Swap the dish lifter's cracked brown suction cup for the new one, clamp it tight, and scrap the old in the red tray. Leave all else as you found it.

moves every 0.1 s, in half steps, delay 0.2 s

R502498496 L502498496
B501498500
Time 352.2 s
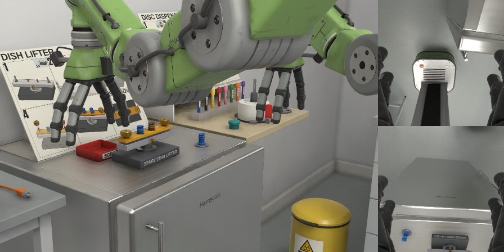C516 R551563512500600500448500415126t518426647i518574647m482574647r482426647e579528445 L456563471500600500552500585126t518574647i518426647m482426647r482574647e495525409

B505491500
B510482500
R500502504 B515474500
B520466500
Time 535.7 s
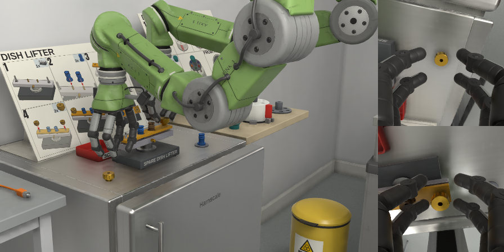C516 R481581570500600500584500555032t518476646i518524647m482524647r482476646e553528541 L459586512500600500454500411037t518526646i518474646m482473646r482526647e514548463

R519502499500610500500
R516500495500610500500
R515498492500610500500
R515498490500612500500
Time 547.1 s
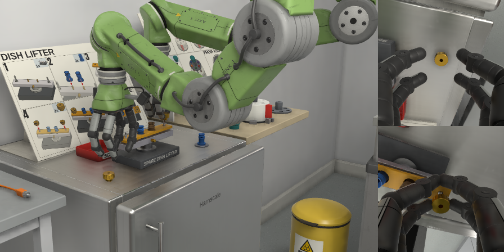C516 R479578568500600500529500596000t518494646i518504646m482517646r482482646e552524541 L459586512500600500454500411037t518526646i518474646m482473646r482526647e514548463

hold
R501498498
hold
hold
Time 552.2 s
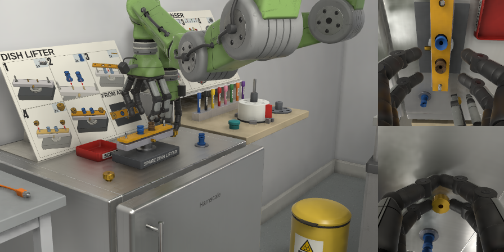C516 R484599596500600500530500595000t518494646i518504646m482517646r482482646e548529553 L473575552500600500420500560047t518532647i518469647m482468647r482532647e510531487

hold
R502502496
R500504496
R501506498
R501508498
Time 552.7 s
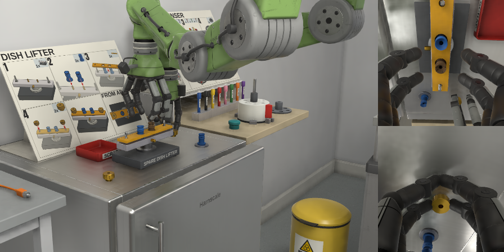C516 R484599596500600500530500595000t518494646i518504646m482517646r482482646e548530553 L473575552500600500420500560047t518532647i518469647m482468647r482532647e510531487

R501508498
R501506498
R501504498
R502504496
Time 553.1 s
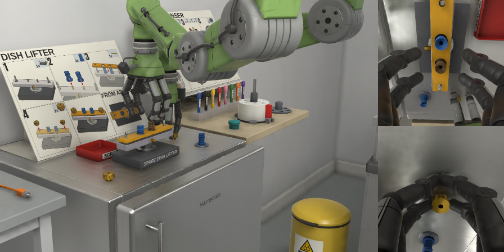C516 R484601596500600500530500595000t518494646i518504646m482517646r482482646e548530553 L473575552500600500420500560047t518532647i518469647m482468647r482532647e510531487

R502498496
hold
hold
hold
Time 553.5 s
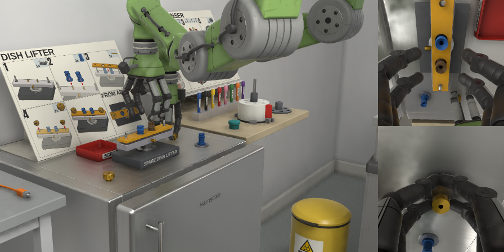C516 R484602595500600500530500595000t518494646i518504646m482517646r482482646e548530553 L473575552500600500420500560047t518532647i518469647m482468647r482532647e510531487

hold
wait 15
Ri500477486m500476489r500523490 L502502496t500497500i500502500m500503500r500497500
Rt500507495i500487491m500483493r500516493 L502504496t500495499i500507499m500507498r500493498
Rt500492499i500506498m500498498r500503498 L502508496t500498500i500502500m500502500r500498500
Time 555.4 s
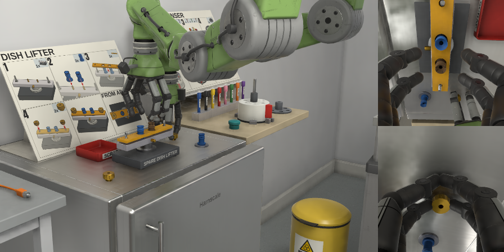C516 R484602596500600500530500595000t518494646i518504646m482517646r482482646e548530553 L473575552500600500420500560047t518532647i518469647m482468647r482532647e510531487

R501498498t500481501i500521501m500508501r500493501 L500512496t500495499i500508498m500508498r500492498
R501494498t500481502i500522502m500510501r500492501 L500518496t500501501i500498501m500498501r500502501
R499486497m500510501r500491501 L500520496
R499472497m500505500r500495500 L500520496i500496501
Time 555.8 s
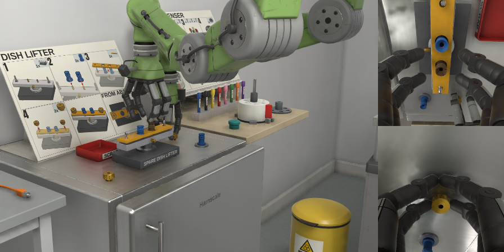C516 R484601596500600500530500595016t518482646i518514645m482520646r482479646e548530553 L473578552500600500420500560037t518527646i518474646m482474646r482526646e510532486

R501458498t500499500r500499500 L500520496t500501500
R503450499m500499500 L501520498
R504446497 L503522499
R502446496 L503518499
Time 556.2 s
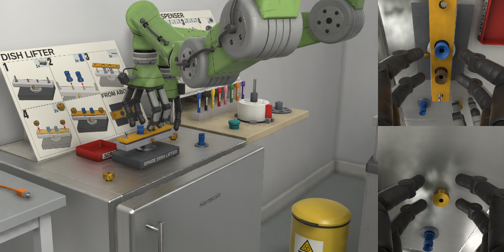C516 R484595596500600500530500595036t518474647i518526647m482527646r482473646e549528553 L473583551500600500420500560042t518529647i518471647m482471647r482529647e511534485

R502452496 L499514497
R501464498 L499510497
R501476498 L499508497
hold
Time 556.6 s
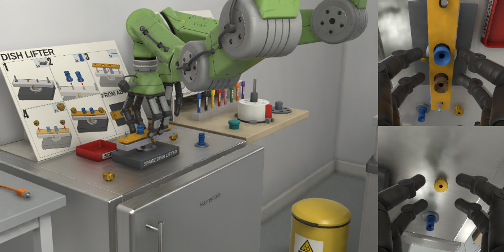C516 R484584596499600500530500595036t518474647i518526647m482526647r482474646e549524553 L473587552500600500420500560042t518529647i518471647m482471647r482529647e511536485

R501496498
hold
hold
Lt500497500i500503500m500503500r500497500
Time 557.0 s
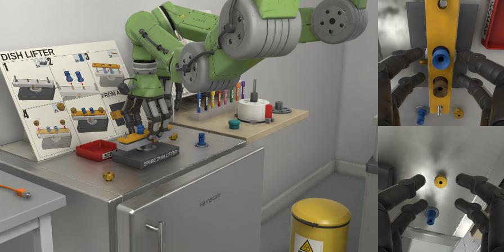C516 R484582596500600500530500595036t518474647i518526647m482526647r482474646e548523553 L473588552500600500420500560042t518529647i518471647m482471647r482529647e511536485

Lt500495500i500505500m500505500r500495500
L501496498t500495500i500505500m500505500r500495500
Lt500495500i500505500m500505500r500495500
Lt500495500i500505500m500505500r500495500
Lt500495500i500505500m500506500r500495500
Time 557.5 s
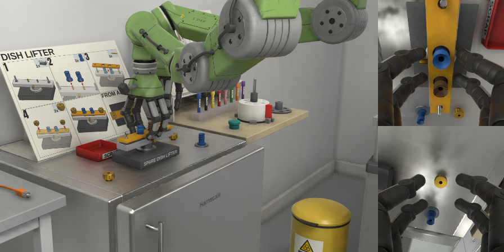C516 R484582596500600500530500595036t518474647i518526647m482526647r482474646e548523553 L473587552500600500420500560033t518524647i518475647m482475647r482525647e511536485

Lt500499500i500501500m500502500r500498500
Lt500491496i500513495m500514495r500487495
Lt500482492i500525489m500526488r500475489
Lt500476489i500533484m500533483r500467484
Lt500478490i500532485m500532484
Lm500532485r500469485
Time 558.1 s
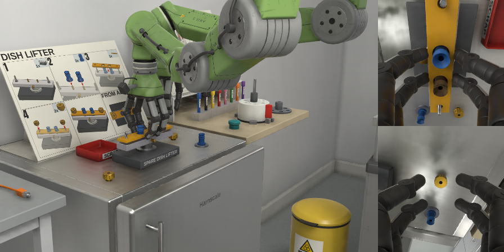C516 R484582596500600500530500595036t518474647i518526647m482526647r482474646e548523553 L473587552500600500420500560026t518520646i518479646m482479646r482521646e511536485

Li500531486
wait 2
L500494496
L500490496
L501490498
L501492498
L501490498
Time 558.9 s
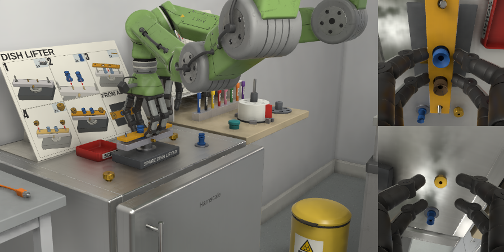C516 R484582596500600500530500595036t518474647i518526647m482526647r482474646e548523553 L472586552500600500420500560026t518520646i518479646m482479646r482521646e511535485

L502490496
L502490496
L501490498
L501490498
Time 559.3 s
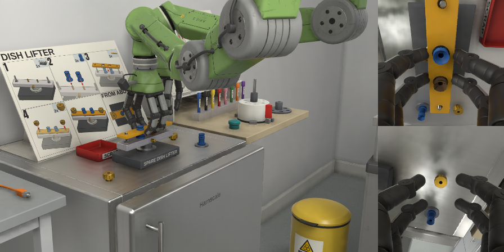C516 R484582596500600500530500595036t518474647i518526647m482526647r482474646e548523553 L473585552500600500420500560026t518520646i518479646m482479646r482521646e511535485

L501488498
L501488498
L501490498
L501490498
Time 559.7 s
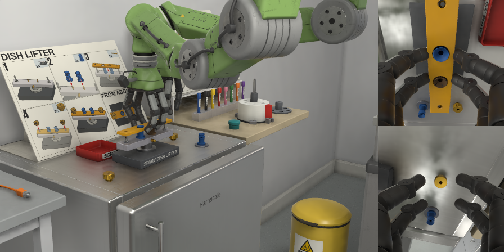C516 R484582596500600500530500595036t518474647i518526647m482526647r482474646e548523553 L473582552500600500420500560026t518520646i518479646m482479646r482521646e511534486

L501490498
L500490496
L500490496
hold
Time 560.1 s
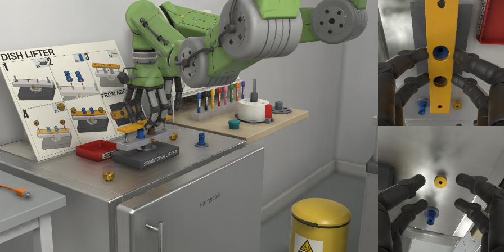C516 R484582596500600500530500595036t518474647i518526647m482526647r482474646e548523553 L472581552500600500420500560026t518520646i518479646m482479646r482521646e510533486

L501496498
hold
hold
R500496496500504500500t500503500i500497500m500497500r500503500e497508501 L501494498e495506504
R499492493500508500500i500496499m500496499r500503499 L502486496
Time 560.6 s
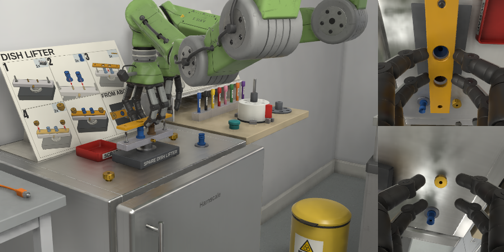C516 R484582596500600500530500595036t518474647i518526647m482526647r482474646e548523553 L472580552500600500420500560026t518520646i518479646m482479646r482521646e510533486

R501488489500516500500t500508498i500488497m500488497r500512497 L499480493
R502482488500522500500t500501500i500498500m500498500r500502500 L497478489
R501480485500528500500t500507498i500490498m500490498r500510498 L492482482
R501478482500532500500t500498501i500504502m500504502r500496502 L486484475
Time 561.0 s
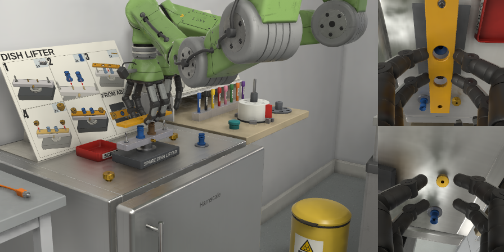C516 R484581594500600500538501592024t518479646i518519645m482519645r482480645e549524552 L472577551500600500420500560026t518520646i518479646m482479646r482521646e510533486

R501480482500532500500 L481490467
R499480481500534500500 L480496462
R499480481501534498500 L478498461
R501478482501534498500i500501500m500501500 L478498461
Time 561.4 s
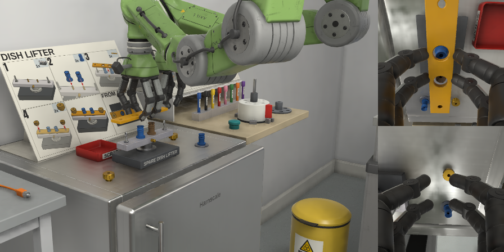C516 R484577591499600500559501581026t518478646i518521647m482521647r482479646e549524551 L469574546500600500420500560026t518520646i518479646m482479646r482521646e509533482

R501482482500534500500 L479498464
R500486479500534500500 L479498466
R498492478500532500500 L481500467
R495496475500532500500 L481502467
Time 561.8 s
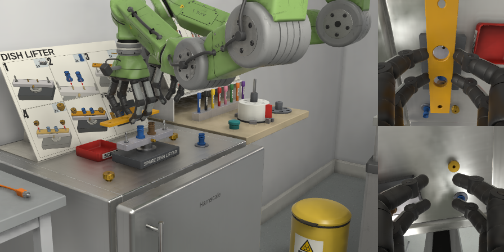C516 R483573588500600500578500563028t518478646i518522647m482522647r482477647e549524549 L464574538500600500420500560026t518520646i518479646m482479646r482521646e508533478

R497502471500534500500 L480502465
R497502471500534500500 L480500465
R497502471500532500500 L479498464
R497502471500532500500 L478496465
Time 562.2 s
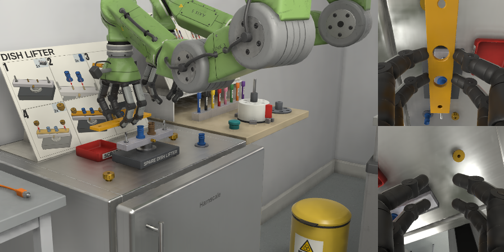C516 R482573582500600500591500541028t518478646i518522647m482522647r482477647e550526547 L459575531500600500420500560026t518520646i518479646m482479646r482521646e508534474

R497502471500534500500 L478496465
R497500471500534500500 L480498465
R496500473500534500500 L479498464
R496500473498534499500 L479500464
